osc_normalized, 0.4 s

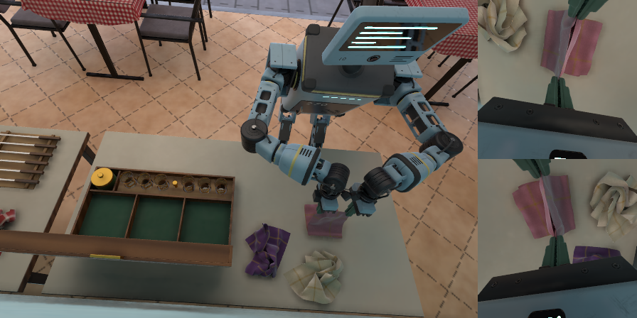R 588 -68 118, 18 6 -98, 98 0 18, 2. L 591 45 117, 18 -7 -98, -98 0 -18, 2. Base. Camera 918 -418 1022, -50 3 -86, -5 100 6

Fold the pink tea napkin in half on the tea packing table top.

[-0.006, -0.008, 0.291, 0.001, 0.084, 0.002, 1.00, 0.004, 0.006, 0.293, -0.001, 0.090, 0.001, 0.91, 0.000, 0.000, 0.000]
